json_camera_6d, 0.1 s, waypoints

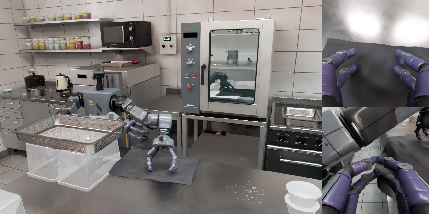R -101 183 1721, 88 40 -27, -39 26 -88, 0, tips 22 -3 176, 22 9 177, -22 13 176, -22 -5 176. L 1 321 1338, -10 92 -39, -98 -2 19, 89, tips 22 54 176, 22 -54 176, -22 -57 176, -22 57 176. Camera 705, -3 -96 -27
{"right": {"position": [-0.101, 0.183, 1.721], "rotation": [0.282, -0.878, -0.387, -0.392, 0.262, -0.882], "gripper": 0.000, "thumb": [0.022, -0.003, 0.176], "index": [0.022, 0.009, 0.177], "middle": [-0.022, 0.013, 0.176], "ring": [-0.022, -0.005, 0.176]}, "left": {"position": [0.001, 0.321, 1.338], "rotation": [-0.160, -0.402, -0.901, -0.982, -0.023, 0.185], "gripper": 0.089, "thumb": [0.022, 0.054, 0.176], "index": [0.022, -0.054, 0.176], "middle": [-0.022, -0.057, 0.176], "ring": [-0.022, 0.057, 0.176]}}

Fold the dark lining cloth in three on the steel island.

{"right": {"position": [-0.111, 0.193, 1.691], "rotation": [0.284, -0.877, -0.388, -0.389, 0.265, -0.882], "gripper": 0.000, "thumb": [0.022, 0.026, 0.157], "index": [0.022, -0.034, 0.149], "middle": [-0.022, -0.031, 0.149], "ring": [-0.022, 0.035, 0.148]}, "left": {"position": [-0.012, 0.333, 1.307], "rotation": [-0.158, -0.486, -0.859, -0.981, -0.022, 0.193], "gripper": 0.090, "thumb": [0.022, 0.055, 0.176], "index": [0.022, -0.055, 0.176], "middle": [-0.022, -0.057, 0.176], "ring": [-0.022, 0.057, 0.176]}}
